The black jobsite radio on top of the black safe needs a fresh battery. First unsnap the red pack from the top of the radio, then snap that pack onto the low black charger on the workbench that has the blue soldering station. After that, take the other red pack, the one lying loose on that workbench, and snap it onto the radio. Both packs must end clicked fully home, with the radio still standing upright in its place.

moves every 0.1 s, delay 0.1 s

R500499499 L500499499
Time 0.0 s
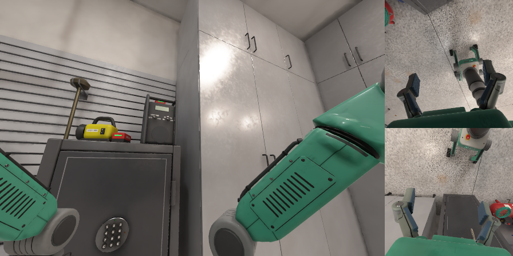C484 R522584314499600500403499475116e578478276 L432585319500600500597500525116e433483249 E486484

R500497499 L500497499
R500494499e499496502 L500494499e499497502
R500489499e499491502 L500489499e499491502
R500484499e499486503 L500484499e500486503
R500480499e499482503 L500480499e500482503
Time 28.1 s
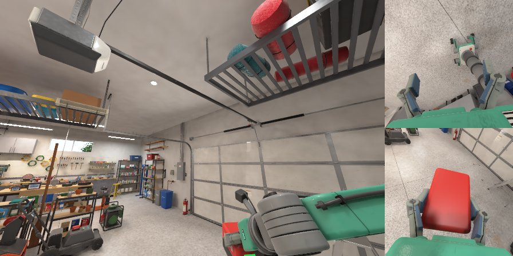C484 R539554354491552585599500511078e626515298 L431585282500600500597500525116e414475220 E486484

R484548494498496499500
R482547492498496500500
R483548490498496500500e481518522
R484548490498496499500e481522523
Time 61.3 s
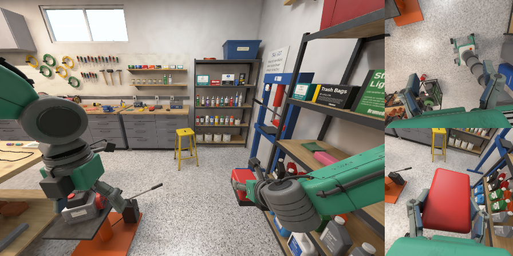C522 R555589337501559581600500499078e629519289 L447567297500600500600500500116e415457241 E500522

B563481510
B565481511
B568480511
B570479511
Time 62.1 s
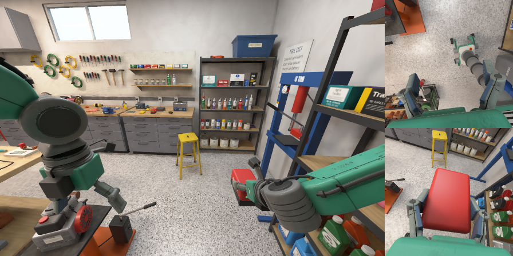C522 R555589337501559581600500499078e629519288 L447567297500600500600500500116e415457240 E500522

B576478512
B576477512
B576477513
B576477513
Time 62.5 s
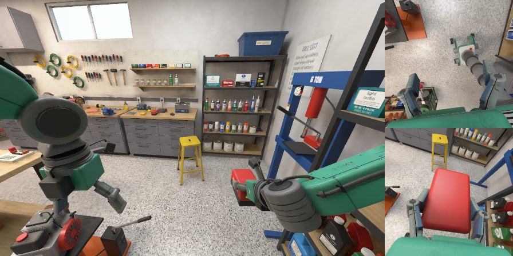C522 R555589337501559581600500499078e630519293 L447567297500600500600500500116e416457244 E500522

B577478512
B576478512
B576478512
B575478512
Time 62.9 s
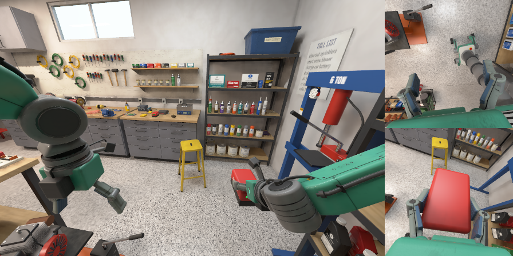C522 R555589337501559581600500499078e628519288 L447567296500600500600500500116e415457240 E500522

B573478512
B572479512
B570479511
B569480511
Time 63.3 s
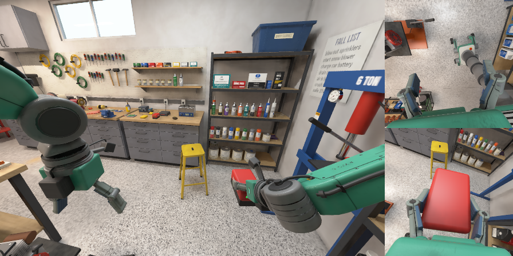C522 R555589337501559581600500499078e628518288 L447567296500600500600500500116e415457240 E500522

B566480511
B564481511
B562481510
B560482509
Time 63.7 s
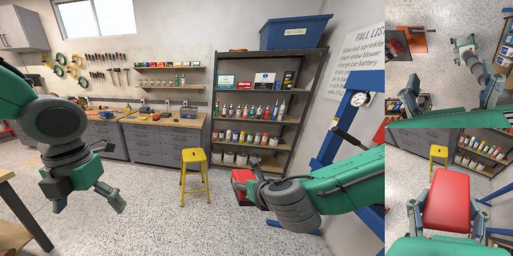C522 R554589337501559581600500499078e629518292 L447567296500600500600500500116e416457243 E500522

B557483509
B554484509
B551485508
B547486508
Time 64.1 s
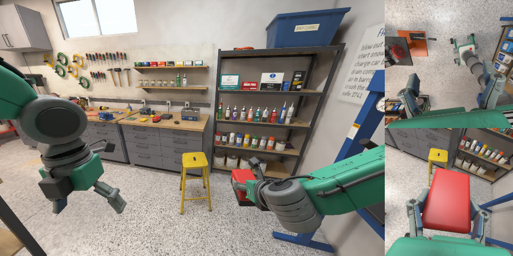C522 R554589337501559581600500499078e628518288 L447567296500600500600500500116e415457240 E500522

B544487507
B540488507
B537489506
B533490505
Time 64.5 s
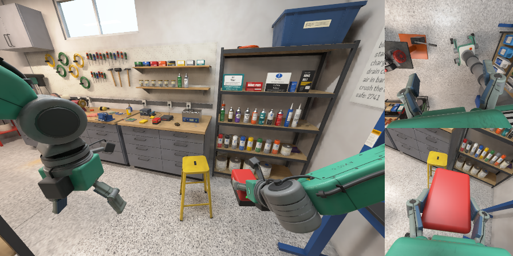C522 R554589337501559581600500499078e628518288 L447567296500600500600500500116e415457240 E500522

B529491504
B525493504
B521494504
B517495503
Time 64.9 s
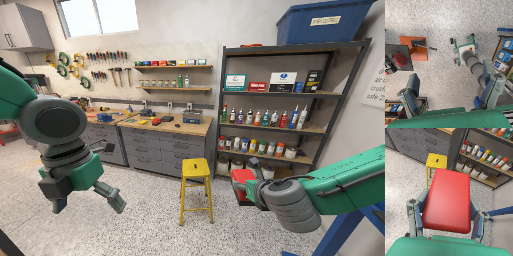C522 R554589337501559581600500499078e628518289 L447567296500600500600500500116e415457241 E500522

B513496502
B509497501
hold
B503499502
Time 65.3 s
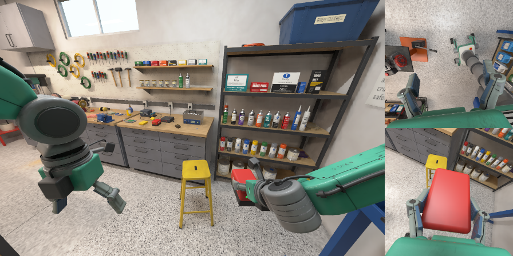C522 R554589337501559581600500499078e628518288 L447567296500600500600500500116e415457240 E500522

B507500506
B515499512
B523499518
B531498524
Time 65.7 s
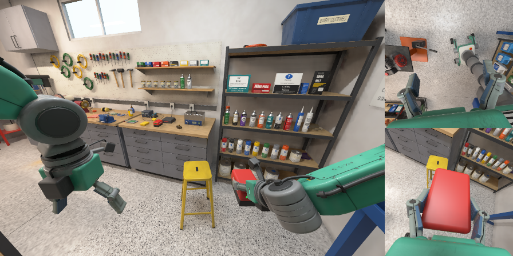C522 R554589337501559581600500499078e628519290 L447567297500600500600500500116e415458242 E500522

B539498529
B545498534
B551499539
B557499544
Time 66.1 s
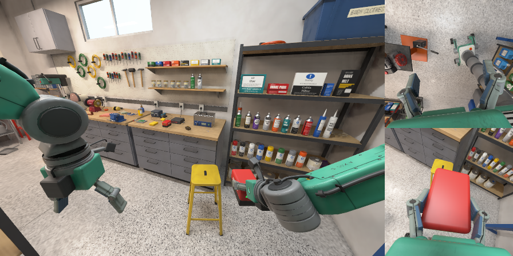C522 R555589338501559581600500499078e628519289 L447567297500600500600500500116e415457241 E500522

B563498548
B567498551
B570499554
B572499556
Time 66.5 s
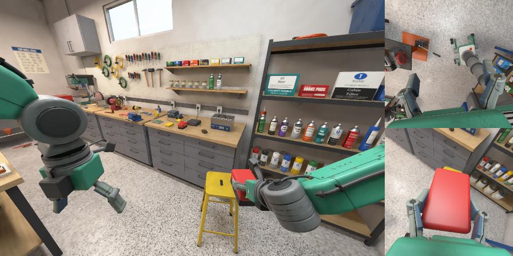C522 R554589337501559581600500499078e628519289 L447567297500600500600500500116e414458241 E500522

B574499557
B575499558
B576499559
B575498558
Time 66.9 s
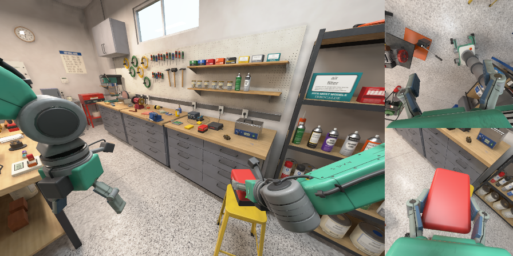C522 R554589337501559581600500499078e627518289 L446567297500600500600500500116e414457241 E500522

B573498556
B570499554
B567499552
B564498549
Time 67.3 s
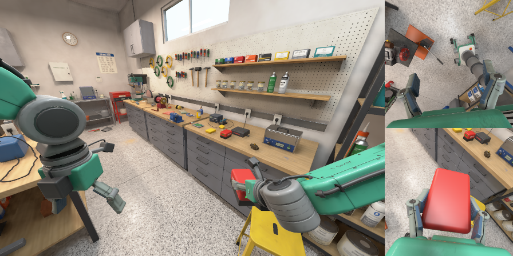C522 R554589337501559581600500499078e627518288 L446567296500600500600500500116e414457240 E500522

B558498545
B553498541
B547499536
B540498531
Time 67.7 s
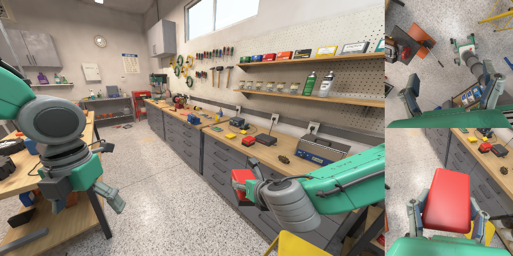C522 R554589337501559580600500499078e628518288 L447567296500600500600500500116e414457239 E500522

B533499526
B526499521
B518499514
B510499508
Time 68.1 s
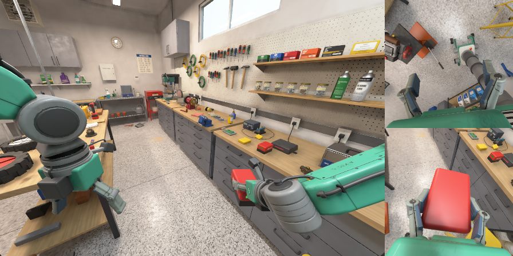C522 R554589337501559581600500499078e628518288 L447567296500600500600500500116e415457239 E500522

B505500502
B508500498
B516500495
B526501493
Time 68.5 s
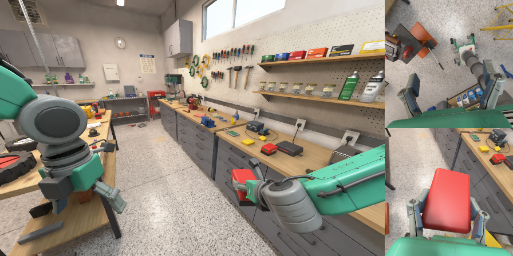C522 R555589337501559581600500499078e629519289 L447567296500600500600500500116e415457241 E500522

B535502491
B544502489
B552501487
B558501486
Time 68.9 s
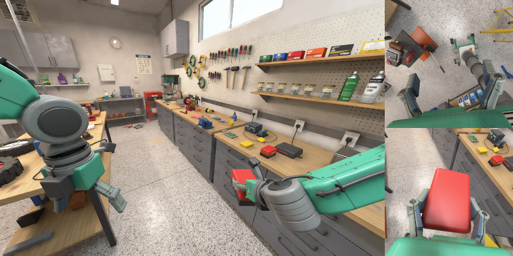C522 R555589338501559581600500499078e629519289 L447567297500600500600500500116e415458241 E500522

B564501484
B569502483
B572502482
B573502481
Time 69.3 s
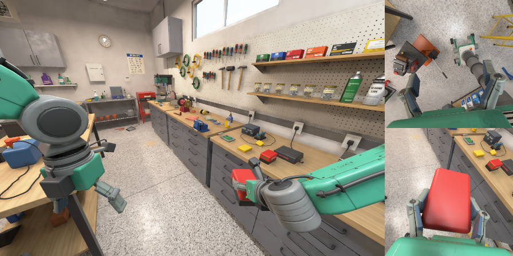C522 R555589337501559581600500499078e629519289 L447567297500600500600500500116e415457241 E500522

B573502481
B572502482
B570501483
B567501483
